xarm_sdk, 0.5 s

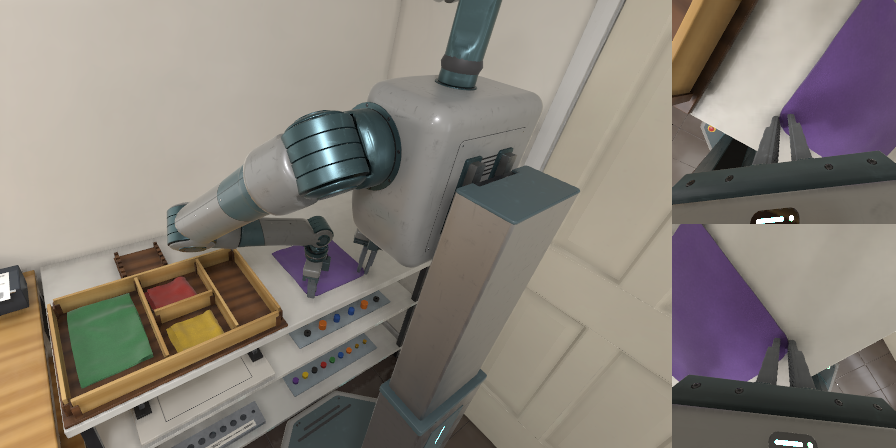R 349 -212 4, 8 7 -99, -71 -70 -10, 15. L 349 8 4, 8 -7 -99, 70 -71 11, 15. Base. Camera -319 550 855, 62 -56 -56, -60 -79 12
right.set_servo_cartesian([349.3, -211.9, 3.8, -174.1, -0.4, -45.3])
right.set_gripper_position(99)
left.set_servo_cartesian([349.2, 8.3, 3.9, 174.0, -0.1, 44.4])
left.set_gripper_position(100)
base.move(0.0, 0.0, 0.0)

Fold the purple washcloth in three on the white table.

right.set_servo_cartesian([353.1, -209.1, -0.9, -173.8, -0.2, -45.3])
right.set_gripper_position(98)
left.set_servo_cartesian([353.0, 6.6, -0.2, 174.0, -0.4, 44.6])
left.set_gripper_position(101)
base.move(0.1, 0.0, 0.0)
